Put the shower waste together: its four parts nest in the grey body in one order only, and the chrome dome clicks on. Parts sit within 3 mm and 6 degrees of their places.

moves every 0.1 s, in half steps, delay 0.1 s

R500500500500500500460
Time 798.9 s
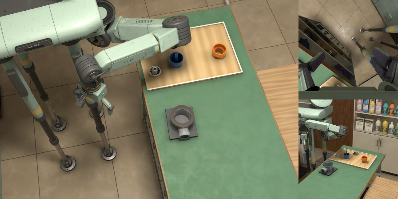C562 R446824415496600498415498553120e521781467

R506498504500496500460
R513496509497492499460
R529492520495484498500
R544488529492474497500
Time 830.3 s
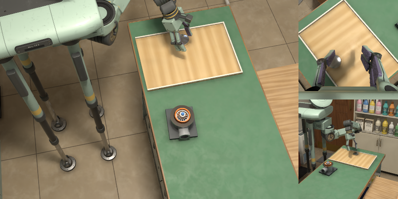C562 R533832498544588479456501410074e476824586

R506528561
R502520539
R501510517
hold
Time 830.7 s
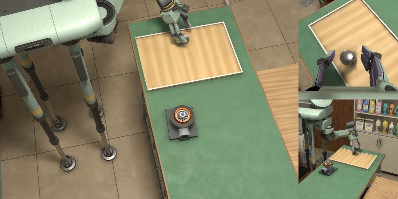C562 R534837509548585478460500408074e466833588

hold
R500500500
hold
hold
R500502500502500504500
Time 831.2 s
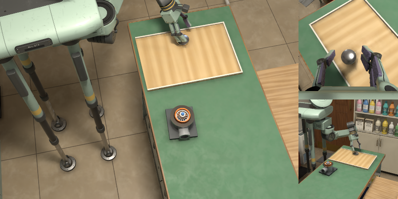C562 R534838510548585479460500408074e466834588

R500506500504500509496
R499510498507500516500
R497514497510500522500e523448498
R497518499512500527500e523426498
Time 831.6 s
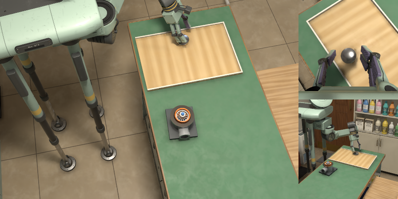C562 R533839509540590482460500408070e468830588

R497520499514500531500e520412495
R498520501515500533500e526412489
R496518502514500531500e535430480
R496516502513500529500e532438479
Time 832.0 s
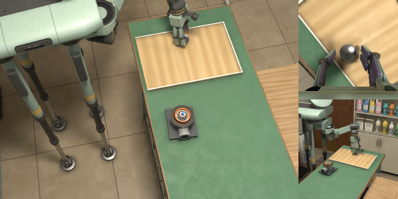C562 R533844509516598493460500408070e475810586

R497516499511500526500e524438480
R498514501509500520500e522456481
R498514501506500513500
R500516500502500505500
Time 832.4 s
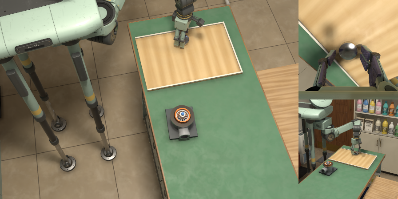C562 R532847510501600499460500408070e479802583

R500518500
R500512500
hold
hold
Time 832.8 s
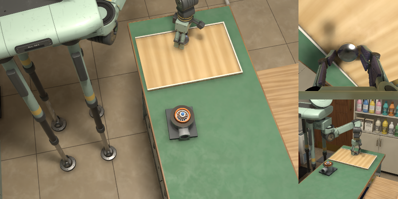C562 R532850510500600500460500408070e481802582

R500500500500500500478
hold
hold
hold
hold
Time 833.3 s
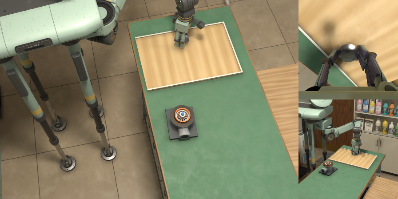C562 R532850509500600500460500408058e481802582

hold
hold
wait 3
R499486498
R499470492
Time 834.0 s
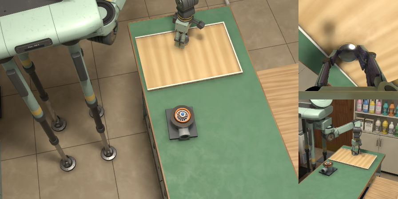C562 R532849509500600500460500408057e481802582

R498448472500502500500
R498434451500506500500
R496436427500510500500
R496444412500512500500
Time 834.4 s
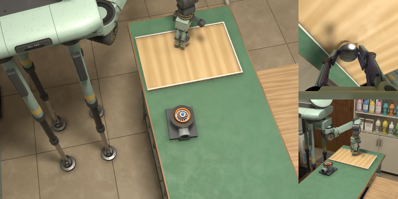C562 R532840504500600500458500409057e484796579

R494452400500514500500
R493458396500514500500
R492468394498514501500
R493472391498514501500
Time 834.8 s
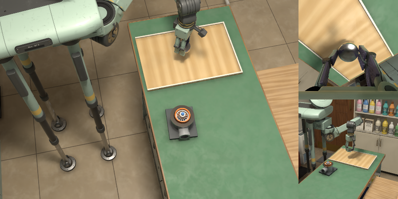C562 R531829484500600501450501414057e498785566

R494478393498516501500e572490415
R494480393497516499500e577508408
R494484389497514499500e566500402
R493486391500514500500e550488401
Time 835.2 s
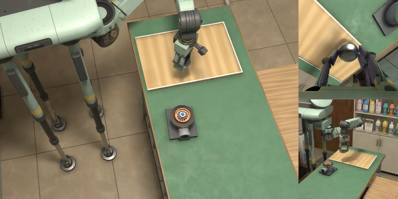C562 R530823458500600500439500421057e516781542

R492490390499514498500e554508395
R494494389497514499500e548514393
R494498389498514501500e534504390
R493500391499514498500e520494394
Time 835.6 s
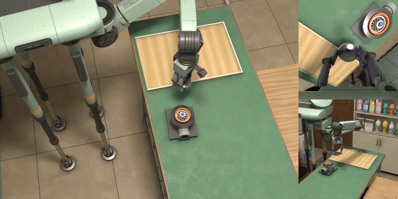C562 R529821434499600500432500427057e526781519

R493506398499514498500
R496512408497512499500
R498516433
R498518461
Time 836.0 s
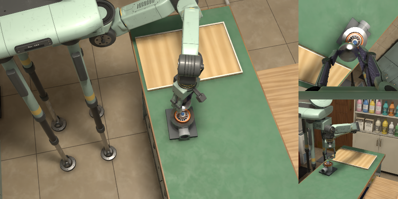C562 R527822416499600501426500433057e528781503

R500512485
hold
R502500499
hold
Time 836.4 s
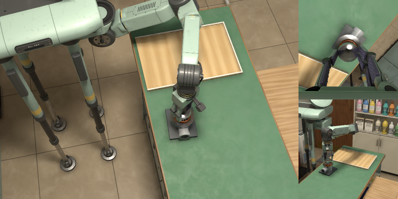C562 R527825410500600500425500433057e529782499

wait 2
R500506500
R500512500
R500514500
R501514502
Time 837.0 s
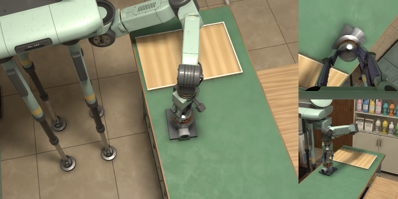C562 R527826410500600500425500434057e529783499

R501514502
R500514500
R500512500
R500510500
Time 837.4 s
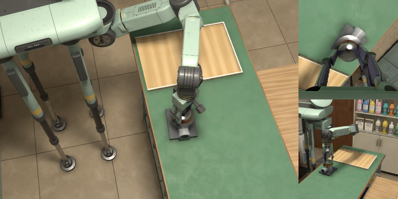C562 R527829410500600500425500433057e529784500

R500510500
R500512500
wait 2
R500506500
R500498500
R500492500
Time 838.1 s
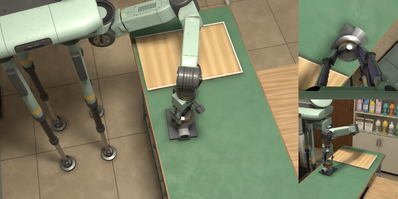C562 R527830410500600499425500433057e530784500

R500488500
hold
hold
hold
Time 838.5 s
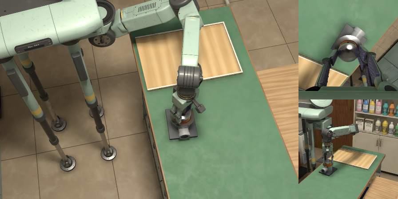C562 R527828410500600500425500433057e529783499

R500502500
R500506500
R500508500
R500508500500500500516
hold
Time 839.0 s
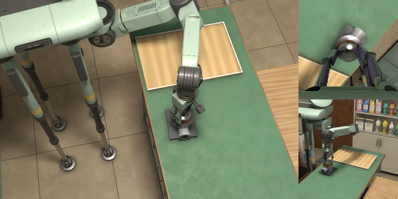C562 R527829410500600500425500434057e530784500

hold
hold
hold
hold
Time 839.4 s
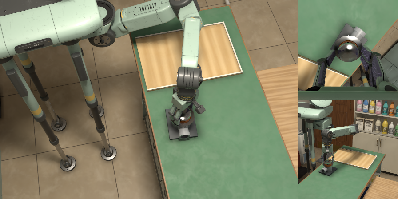C562 R527830410500600500425500434074e530784500

R500498500
R500486500
R500470500499500498536
R497458503492500493500
R494454507482500484500e499498531
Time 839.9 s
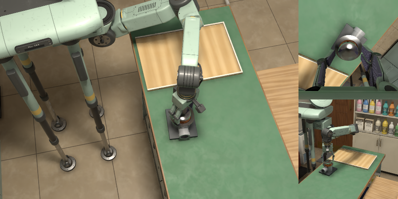C562 R527827410500600499425500434074e529783499

R490454511475500478500e505514546
R489456514472500477500
R484458518471500476500e496502559
R481460522471502476500e502520554
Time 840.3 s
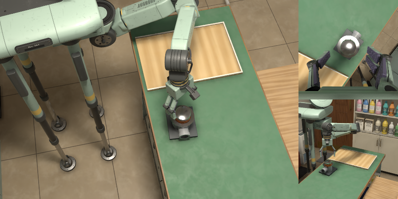C562 R525817412514598484425500433104e528783508

R480466524474500477500e502524549
R482472523475500478500
R484480518482500484500
R490488511489500490500
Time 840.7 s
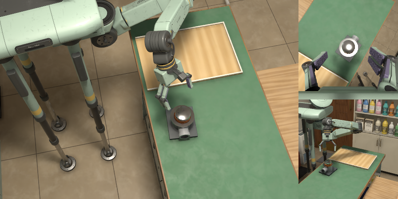C562 R521810417531588465425500434110e528786520

R495496504
hold
hold
hold
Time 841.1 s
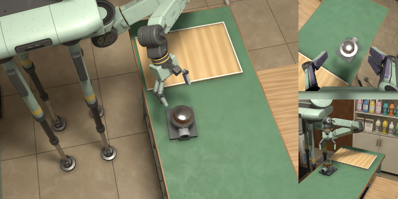C562 R520808419535585460425500434110e527786523

hold
hold
hold
hold
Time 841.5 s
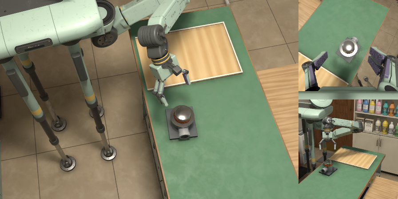C562 R520808419535585461425500434110e527786523

hold
hold
hold
hold
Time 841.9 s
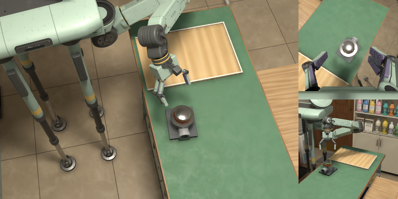C562 R520808419535585461425500434110e527786523

done
